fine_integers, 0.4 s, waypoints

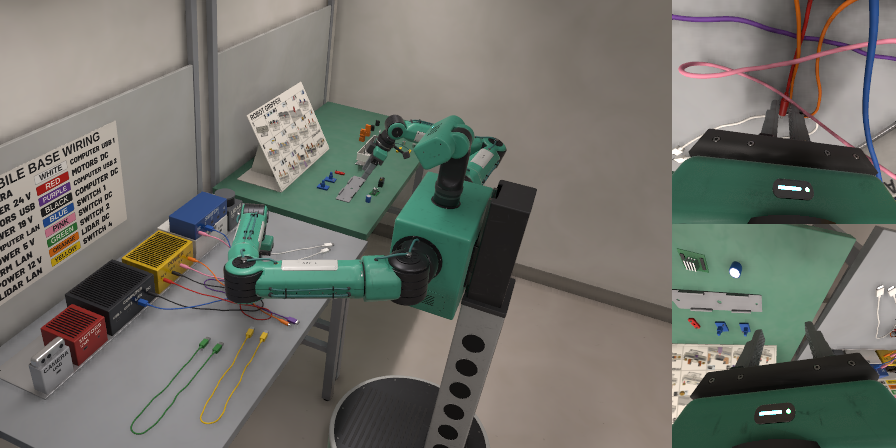R 435 -466 174, 39 13 -91, -32 95 0, 60. L 602 65 17, 3 -12 -99, 97 26 0, 15. Base. Camera -150 1436 1178, 28 -80 -53, -92 -39 9
43549,-46597,17401,-4465,26868,962,6030,60200,6518,1717,18504,24149,-1102,1526,0,0,0

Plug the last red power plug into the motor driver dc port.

43501,-46687,17348,-4398,26893,904,6030,60234,6574,1703,18306,24270,-1098,29,4,-26,-2
